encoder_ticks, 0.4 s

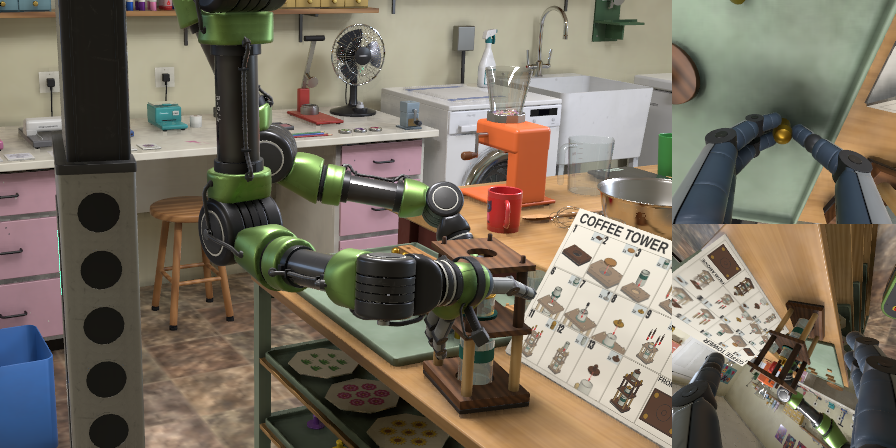R joints 71 -6 104 82 -88 133, 379 -442 226, 57 54 -62, -81 22 -55, 126, tips 0 -75 146, 12 74 147, -12 74 147. L joints -20 17 65 36 -60 115, 550 -10 30, 0 0 -100, 31 -95 0, 12, tips 0 16 145, 12 -11 147, -12 -14 146. Torso joints 710. Base. Camera -198 -1606 725, 28 92 -27, 96 -29 2
2854,1982,3233,2986,1050,3559,126,0,-75,146,12,74,147,-12,74,147,1820,2236,2785,2458,1369,3359,12,0,16,145,12,-11,147,-12,-14,146,710,0,0,2048

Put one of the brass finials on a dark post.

2854,1981,3233,2986,1050,3559,126,0,-75,146,12,74,147,-12,74,147,1820,2229,2814,2451,1352,3373,0,0,9,143,12,-6,145,-12,-6,144,710,0,0,2048
